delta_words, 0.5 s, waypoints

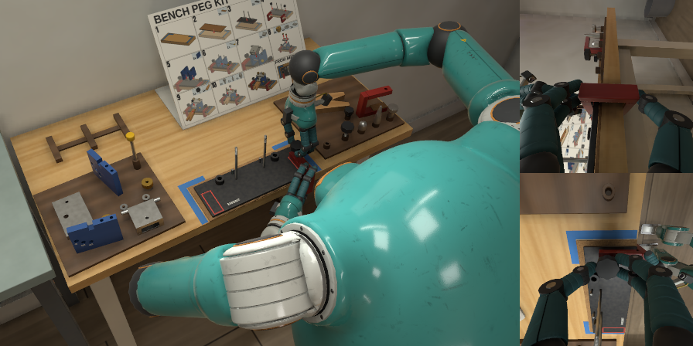R 116 872 852, 1 100 1, 55 1 -83, 25, tips 0 -22 145, 12 20 147, -12 20 146. L 146 940 796, 43 0 90, -1 100 0, 70, tips 0 47 145, 12 -41 147, -12 -40 147. Base. Camera 934, 2 75 66, 100 -3 0

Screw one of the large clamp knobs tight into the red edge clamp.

R right 2 near 1 tipaway 1 cw 63 tipleft 1 close 15t500510497i500491498m500492498 L up 1 tipaway 0 close 15t500475497i500518497m500518497 B500500500
